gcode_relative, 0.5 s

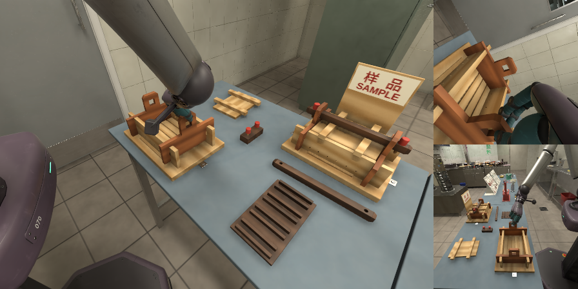R 458 200 157, 39 29 -88, -37 92 14, 7, tips 15 35 125, 25 56 126, 6 58 125, -10 43 56, -22 42 50. Base. Camera 334 -277 487, 31 68 -67, 91 -41 0

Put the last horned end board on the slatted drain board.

G91 G1 X-0.3 Y-0.2 Z-12.3 A0.0 B0.0 C0.0 S0.0
